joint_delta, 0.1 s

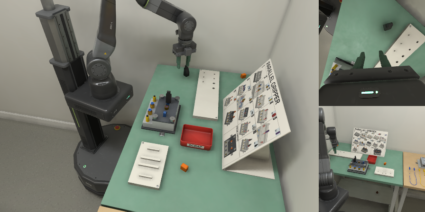R joints -40 25 94 0 61 80, 430 224 130, 0 -1 -100, 64 77 -1, 42. Torso joints 430. Base. Camera 773 -735 774, -33 65 -68, 89 45 -1

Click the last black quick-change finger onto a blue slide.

R439537467504490464500 B500500500
